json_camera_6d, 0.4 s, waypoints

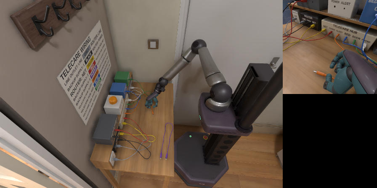R 86 117 1270, 12 95 28, -99 13 -4, 7, tips 17 31 106, 18 63 108, 7 44 74, -10 40 66, -21 39 60. Base. Camera 1845, -6 -68 -73
{"arm": {"position": [0.086, 0.117, 1.270], "rotation": [0.072, 0.272, -0.960, -0.991, 0.133, -0.037], "gripper": 0.007, "thumb": [0.017, 0.031, 0.106], "index": [0.018, 0.063, 0.108], "middle": [0.007, 0.044, 0.074], "ring": [-0.010, 0.040, 0.066], "little": [-0.021, 0.039, 0.060]}, "base": [0.000, 0.000, 0.000]}

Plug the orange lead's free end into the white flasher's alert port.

{"arm": {"position": [0.091, 0.156, 1.278], "rotation": [0.074, 0.267, -0.961, -0.991, 0.127, -0.041], "gripper": 0.008, "thumb": [0.017, 0.030, 0.107], "index": [0.017, 0.064, 0.107], "middle": [0.007, 0.044, 0.073], "ring": [-0.010, 0.040, 0.065], "little": [-0.021, 0.039, 0.060]}, "base": [0.000, 0.000, 0.000]}
